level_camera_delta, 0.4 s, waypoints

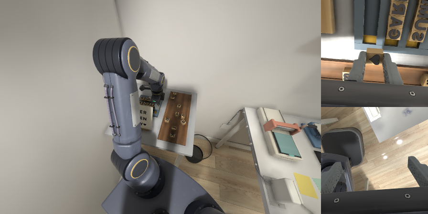R 530 249 -60, 0 100 0, 81 0 -59, 110. L -21 604 484, 0 100 0, 24 0 97, 27. Base. Head 36 52. Camera 1483, 0 79 62, 100 0 0

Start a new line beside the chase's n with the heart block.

R500500500500500500500 L440500520500499500496 B500500499 E499500
